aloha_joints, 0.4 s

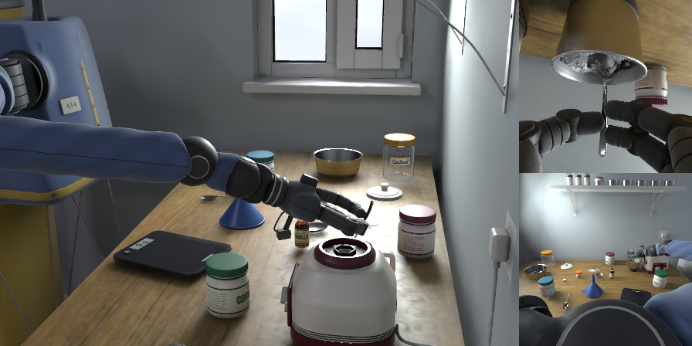R joints 96 64 -106 98 -15 -5 4, 1005 -369 132, 80 42 -42, -46 89 0, 0, tips 0 -13 159, 15 8 160, -15 9 161. Torso joints 501. Base. Camera 1187 -1564 618, -30 91 -30, 95 31 -2
[1.683, 1.114, -1.849, 1.712, -0.258, -0.094, 0.062, 0.00, 0.000, -0.013, 0.159, 0.015, 0.008, 0.160, -0.015, 0.009, 0.161, 0.501, 0.000, 0.000, 0.000]

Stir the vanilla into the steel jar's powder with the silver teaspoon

[1.678, 1.141, -1.842, 1.713, -0.261, -0.072, 0.047, 0.00, 0.000, -0.006, 0.154, 0.015, 0.005, 0.159, -0.015, 0.005, 0.159, 0.502, 0.000, 0.000, 0.000]
